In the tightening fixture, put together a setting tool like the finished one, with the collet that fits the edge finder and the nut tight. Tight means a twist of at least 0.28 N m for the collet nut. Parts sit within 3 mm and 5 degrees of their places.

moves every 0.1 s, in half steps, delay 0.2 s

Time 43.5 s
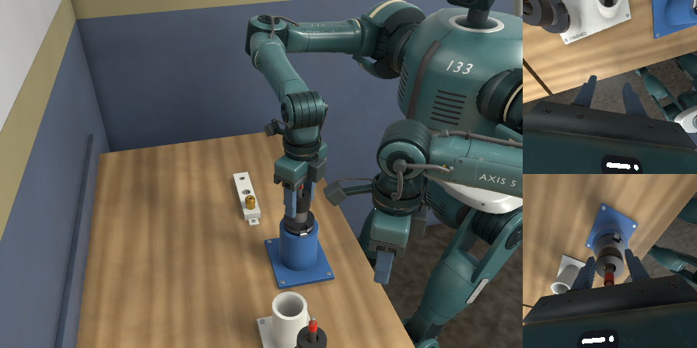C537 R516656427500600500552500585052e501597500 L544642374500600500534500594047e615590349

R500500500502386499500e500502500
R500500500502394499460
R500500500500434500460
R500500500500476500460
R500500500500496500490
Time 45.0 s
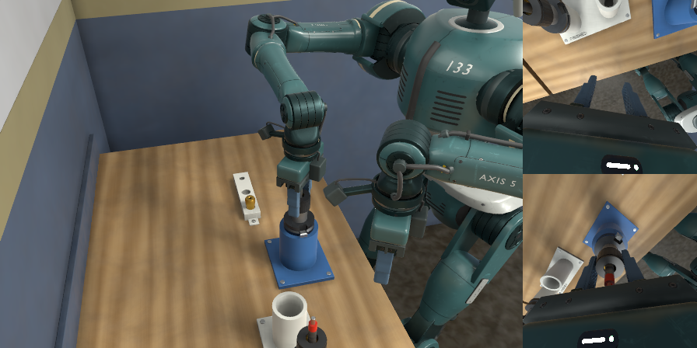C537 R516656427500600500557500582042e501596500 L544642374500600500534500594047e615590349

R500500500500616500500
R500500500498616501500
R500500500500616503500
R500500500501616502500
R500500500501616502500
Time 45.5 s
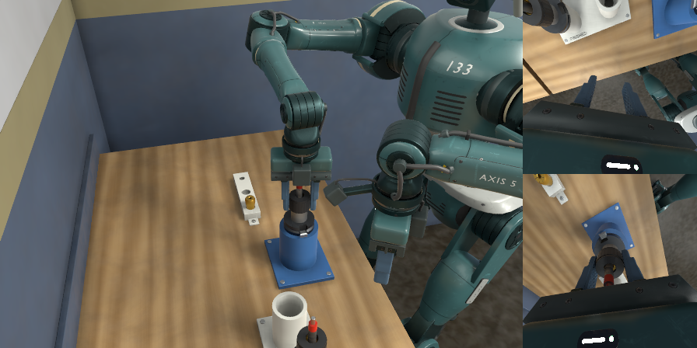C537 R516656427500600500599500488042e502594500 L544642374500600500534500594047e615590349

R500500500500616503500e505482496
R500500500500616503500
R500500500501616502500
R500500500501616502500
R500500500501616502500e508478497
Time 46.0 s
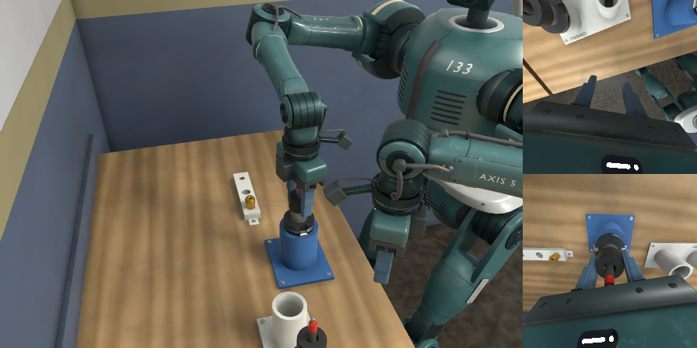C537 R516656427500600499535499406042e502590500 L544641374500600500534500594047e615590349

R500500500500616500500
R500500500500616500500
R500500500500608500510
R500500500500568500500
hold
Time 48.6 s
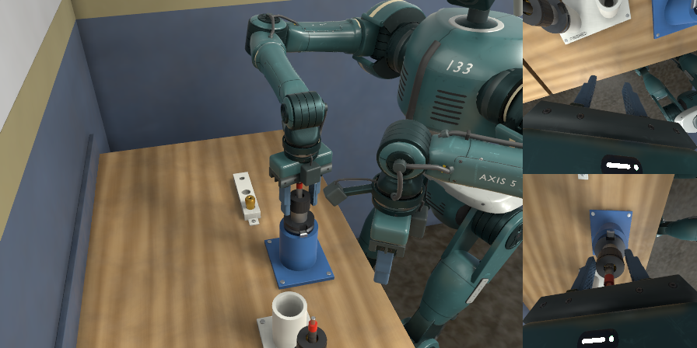C537 R516656427500600500583500555052e501596500 L544642374500600500534500594047e615590349

R500500500502384499500
R500500500502384499500
R500500500500384500500
R500500500500392500460
R500500500500432500460
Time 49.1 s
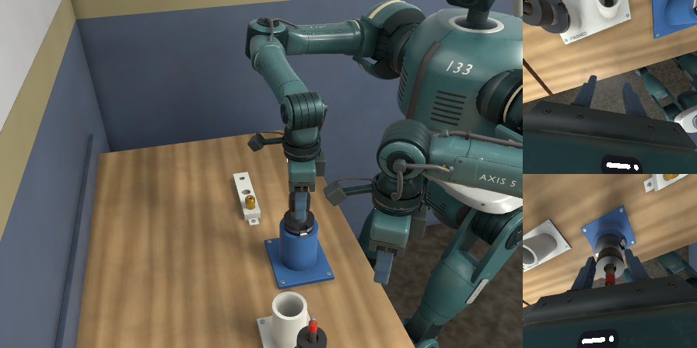C537 R516656426500600500490500599052e501598500 L544642374500600500534500594047e615590349

R500500500500476500460
R500500500500496500490
R500500500500508500490
R500500500500550500490
R500500500500592500500e502488499
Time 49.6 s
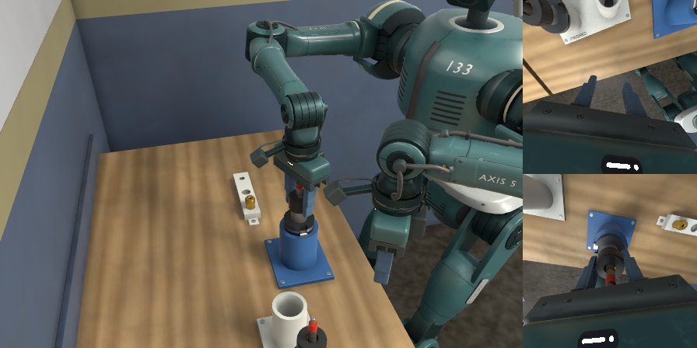C537 R516656427499600500441500581042e501599500 L544642374500600500534500594047e615590349

R500500500500612500500
R500500500500616500500
R500500500500616500500
R500500500500616500500
R500500500498616501500
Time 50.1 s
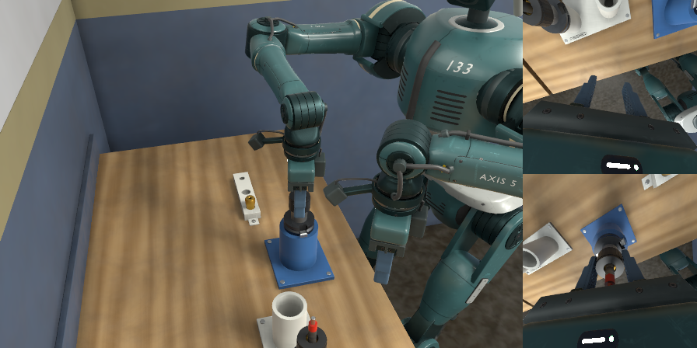C537 R516656427500600500516500599042e501597500 L544642374500600500534500594047e615590349

R500500500498616501500
R500500500498616501500e503484498
R500500500500616503500
R500500500500616503500
R500500500500616503500
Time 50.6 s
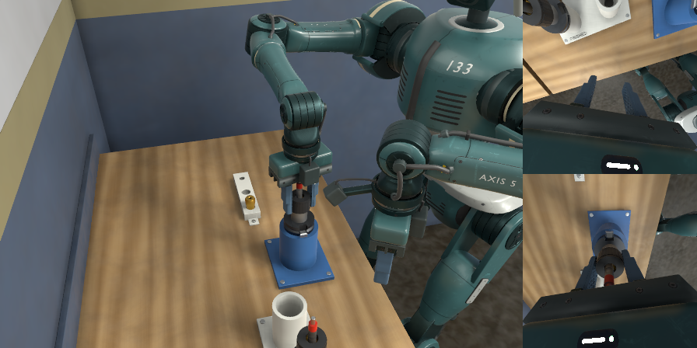C537 R516657427500600500595500531042e501595500 L544642374500600500534500594047e615590349

R500500500501616502500
R499500498501616502500
R500500500501616502500
R500500500501616502500e506478495
R500500500501616502500
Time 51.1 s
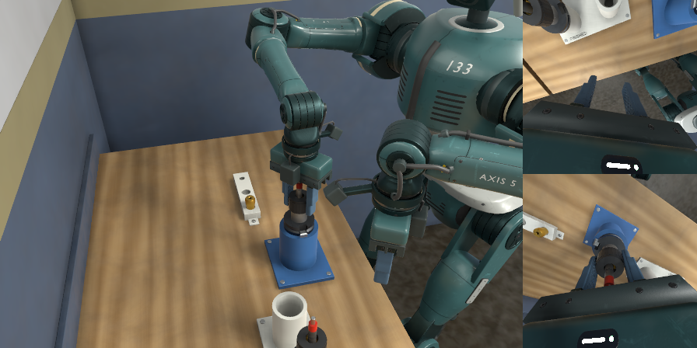C537 R517657427500600500572499430042e502592500 L544642374500600500534500594047e615590349

R500500500501616502500
R500500500501616502500
R500500500501616502500
R500500500501616502500
R500500500501608502510
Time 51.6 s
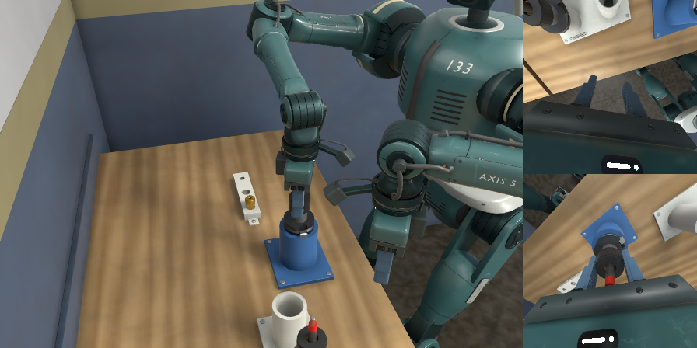C537 R517657427500600499472499404042e503588500 L544642374500600500534500594047e615590349

R500500500500568500500
R500500500500524500500
hold
hold
hold
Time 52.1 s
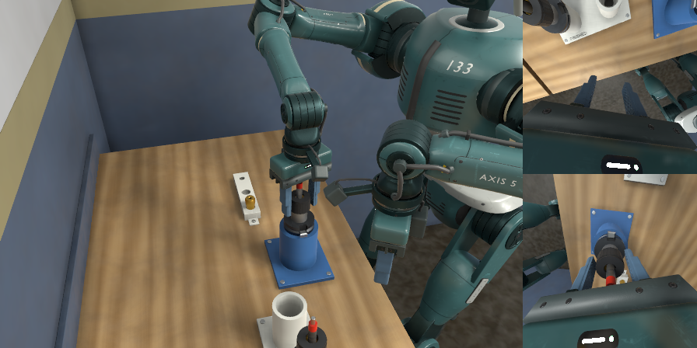C537 R517657427500600499414500448052e504585499 L544642374500600500534500594047e615590349

R500500500500450500500
R500500500500400500500
R500500500500382500500
R500500500500382500500
R499500498500382500500
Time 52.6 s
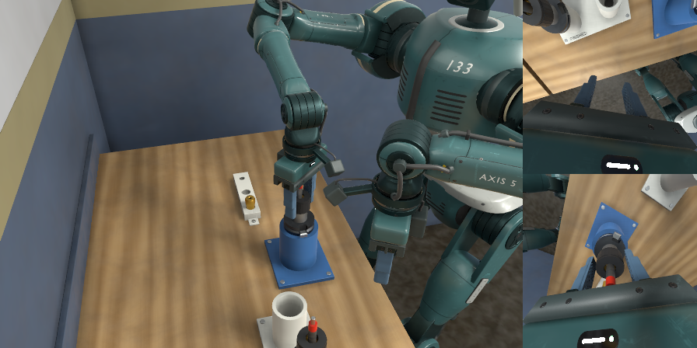C537 R516657427500600500448500415052e504586499 L544642374500600500534500594047e615590349

R498500501500380500500e497510500
R500500500500380500500
R500500500500380500500
R500500500500380500500
R500500500500382500500
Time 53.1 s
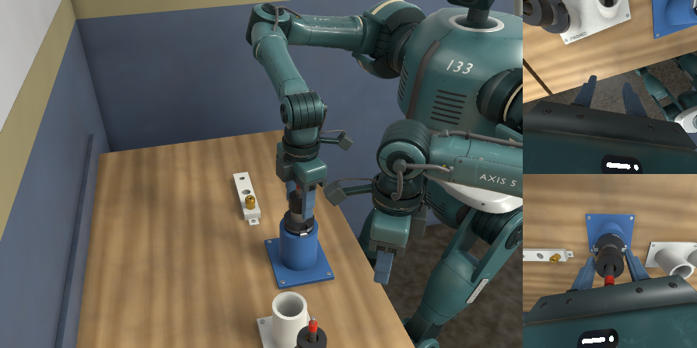C537 R516657427500600500554500416052e502590500 L544642374500600500534500594047e615590349

R500500500500382500500
R500502500500380500500
R500500500500380500500
R500500500500380500500
R500500500502382499500
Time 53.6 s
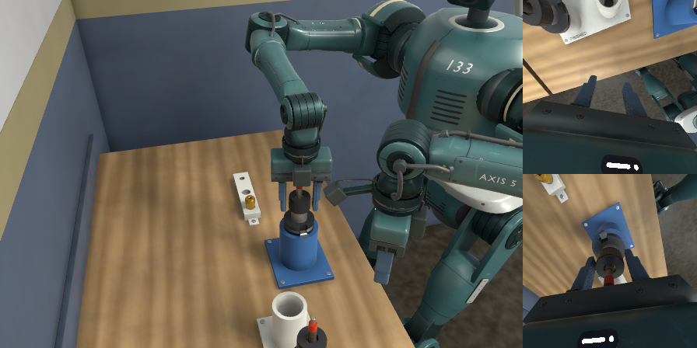C537 R516657426500600500599500512052e501595500 L544642374500600500534500594047e615590349

R500500500500382500500e500504497
R500500500500380500500
R500500500500380500500
R500500500500382500500
R500500500502382499500
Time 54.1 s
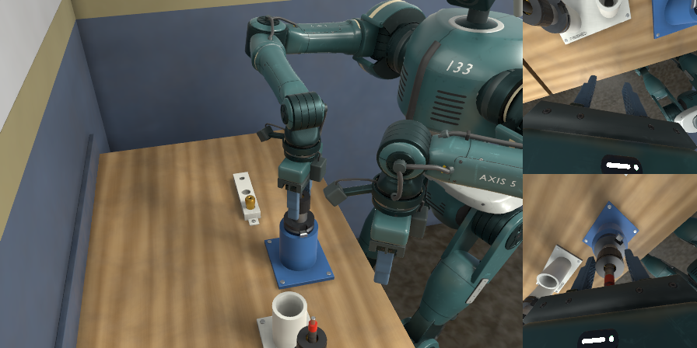C537 R516657427500600500532500595052e501597500 L544642374500600500534500594047e615590349

R500500500502380499500
R500500500500388500460
R500500500500430500460
R500500500500476500460
R500500500500496500490
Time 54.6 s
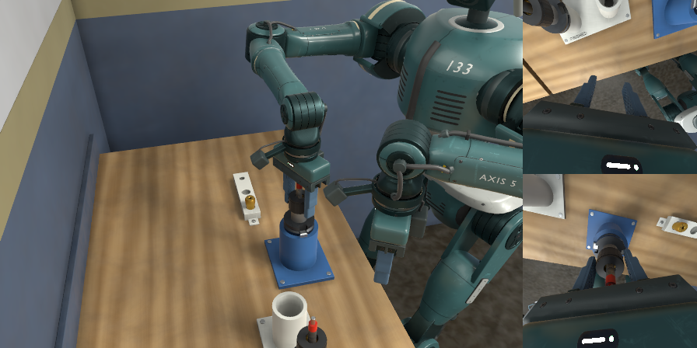C537 R516657427500600500434500575044e501600500 L544642374500600500534500594047e615590349

R500500500500508500490
R500500500500548500490
R500500500500590500500e502488499
R500500500500608500500
R500500500500612500500
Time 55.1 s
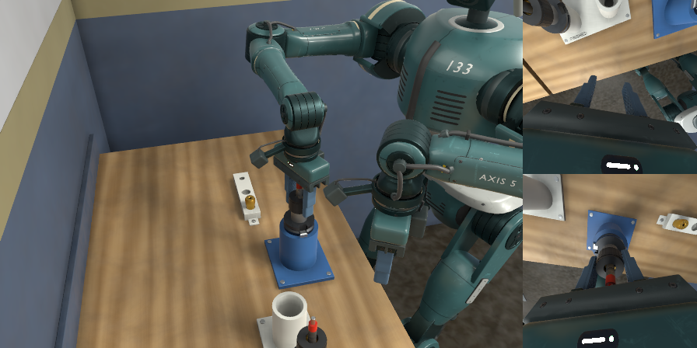C537 R516657427500600500450500587042e501600500 L544642374500600500534500594047e615590349

R500500500500612500500
R500500500501612502500
R500500500501614502500
R500500500501612502500
R500500500501612502500
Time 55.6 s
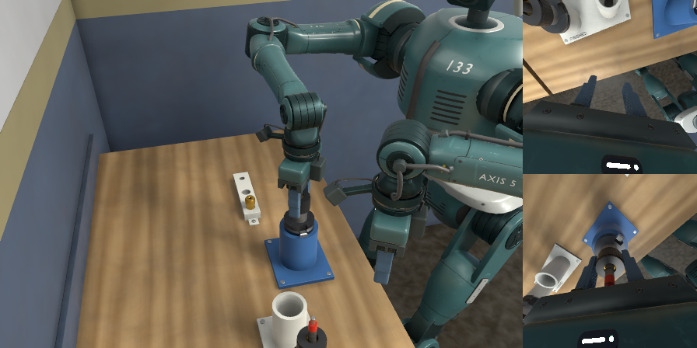C537 R516657427500600500550500586042e501597500 L544642374500600500534500594047e615590349

R500500500500612503500e503484498
R500500500500612503500
R500500500500612503500
R500500500500614503500
R499500498500614503500
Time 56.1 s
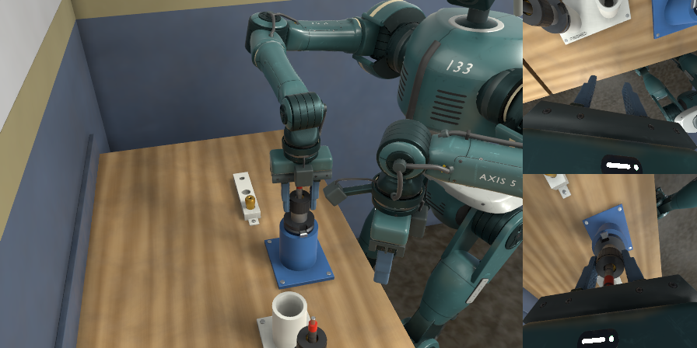C537 R516657427500600500600500499042e501595500 L544642374500600500534500594047e615590349

R499500498501612502500e505484496
R499500498501612502500
R500500500501612502500
R500500500501612502500
R500500500501612502500
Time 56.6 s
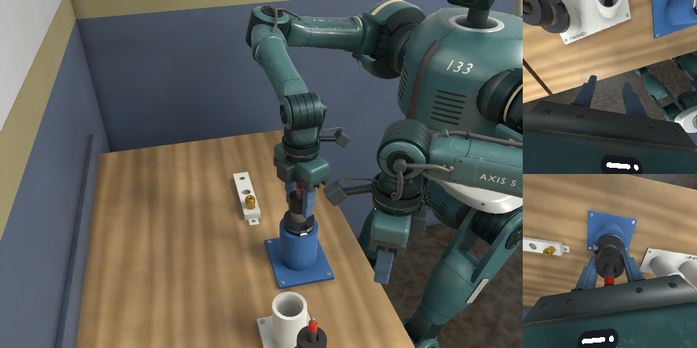C537 R517657427500600500548499412042e502592500 L544642374500600500534500594047e615590349

R500500500501612502500
R500500500501614502500e508478494
R500500500501608502500
R500500500501582502500
R500500500500552500500
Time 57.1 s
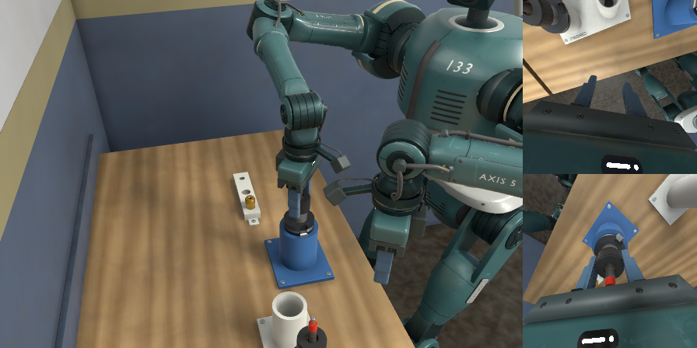C537 R517657427500600500448500415042e503588500 L544641374500600500534500594047e615590349

R500500500500526500500
hold
hold
R500500500500506500514
hold
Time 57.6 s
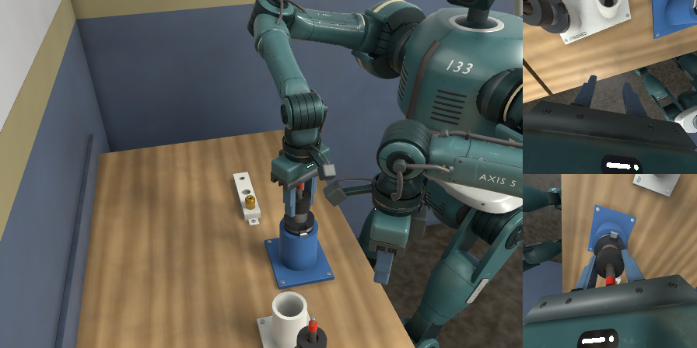C537 R516657427500600500424500435042e504586499 L544642374500600500534500594047e615590349

hold
hold
R500496500
R500474500
R500446500
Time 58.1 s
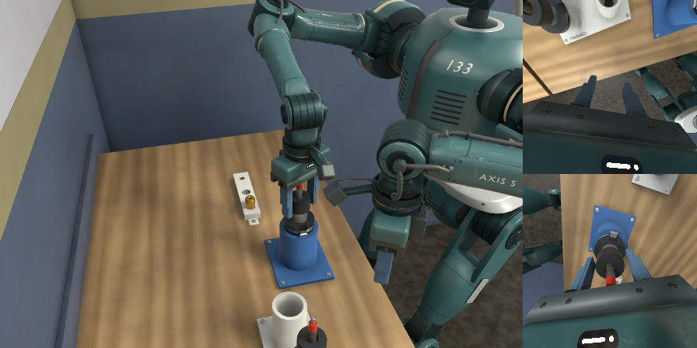C537 R516657427500600500423500436056e504586499 L544642374500600500534500594047e615590349

R500420500
R501408504
R510412525
R521426549
R527446570500498500500
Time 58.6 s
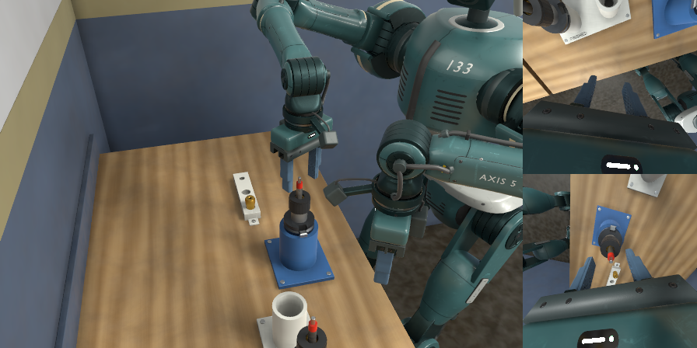C537 R517639428500600500423499437056e506578501 L544642374500600500534500594047e615590349

R529464579
R526480569
R521490549
R513496526
hold
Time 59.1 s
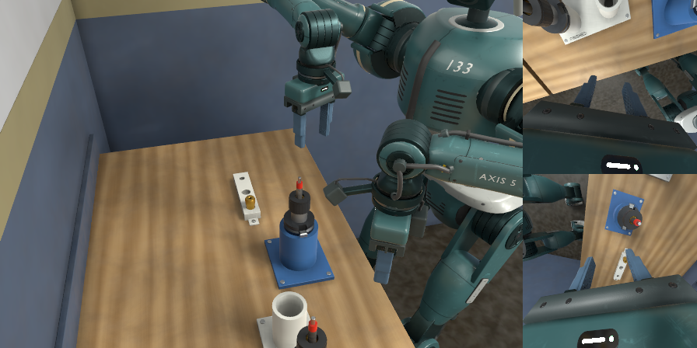C537 R524627445499600499423499436056e506570518 L544642374500600500534500594047e615590349

hold
hold
hold
hold
hold
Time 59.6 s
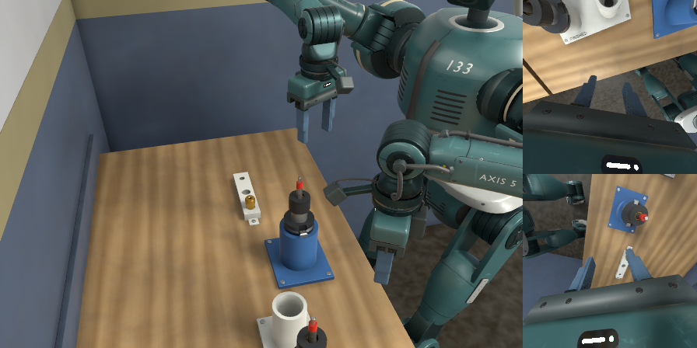C537 R525627447500600500423499436056e506570520 L544642374500600500534500594047e615590349

hold
hold
hold
hold
hold
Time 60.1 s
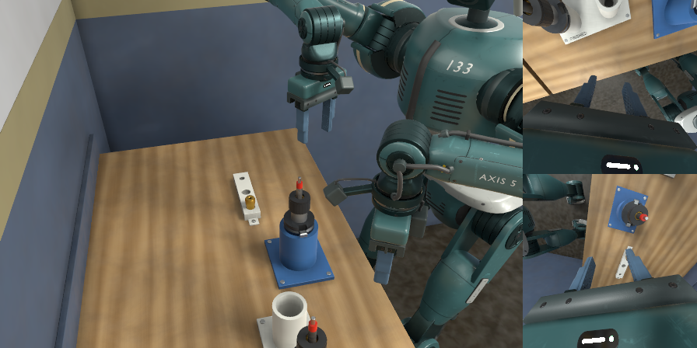C537 R525627447500600500423500436056e506570520 L544642374500600500534500594047e615590349

done
